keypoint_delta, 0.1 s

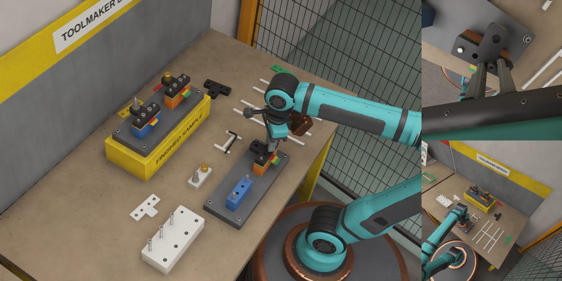R 261 1183 1018, 0 100 0, -18 0 98, 20. Camera 1292, 5 76 65, 100 -7 0

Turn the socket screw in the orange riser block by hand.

R501500500509499509490499493
